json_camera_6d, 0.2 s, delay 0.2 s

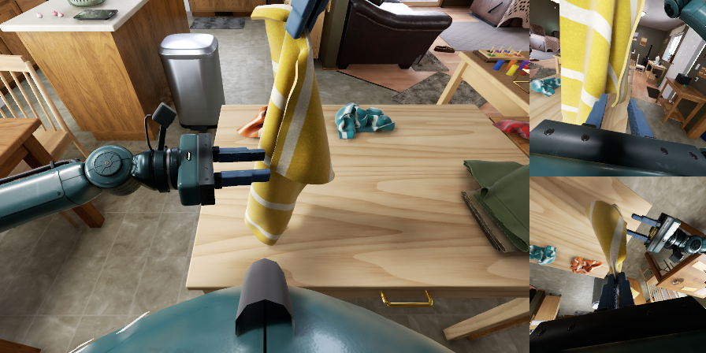R 42 -177 292, -27 37 89, -76 48 -43, 6. L -8 -19 406, 98 -5 21, 18 73 -66, 36. Base. Head 0 48. Camera 1419, 0 -67 -74
{"right": {"position": [0.042, -0.177, 0.292], "rotation": [0.585, 0.796, -0.152, -0.764, 0.479, -0.432], "gripper": 0.006}, "left": {"position": [-0.008, -0.019, 0.406], "rotation": [0.115, -0.681, -0.723, 0.179, 0.730, -0.659], "gripper": 0.036}, "base": [0.000, 0.000, 0.000], "head": [0.001, 0.837]}

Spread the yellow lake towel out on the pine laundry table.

{"right": {"position": [0.042, -0.177, 0.292], "rotation": [0.586, 0.796, -0.151, -0.763, 0.480, -0.433], "gripper": 0.007}, "left": {"position": [0.026, -0.019, 0.410], "rotation": [0.129, -0.672, -0.729, 0.102, 0.740, -0.665], "gripper": 0.036}, "base": [0.000, 0.000, 0.000], "head": [0.002, 0.837]}
